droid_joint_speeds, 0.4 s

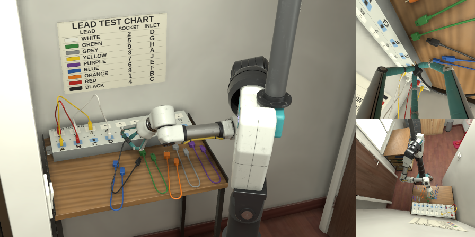R joints -19 37 -8 122 -9 -75 -37, 457 -474 930, 54 -44 -72, 47 87 -18, 17, tips 0 -10 195, 18 4 198, -15 4 198. Torso joints 519. Base. Camera 100 1110 2116, 8 -83 -56, -99 -12 3

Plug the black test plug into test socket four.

[0.12, 0.02, 0.56, -0.13, 0.94, 0.15, 0.14, 0.99, 0.000, 0.000, 0.000, -0.003, -0.002, 0.000, 0.000, 0.000, 0.000, 0.000, 0.000, 0.000, 0.000]
